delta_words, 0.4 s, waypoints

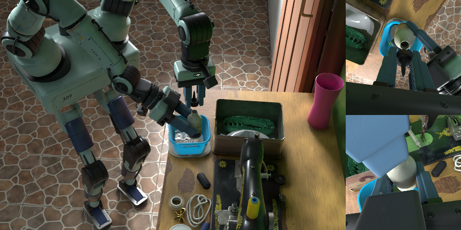R 41 908 880, 81 54 -24, -29 0 -96, 38. L 41 824 890, 0 100 0, -98 0 -22, 23. Camera 1041, -1 70 71, 100 2 0

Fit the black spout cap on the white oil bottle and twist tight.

R away 3 tipaway 0 close 12 L left 1 near 1 tipaway 0 close 13
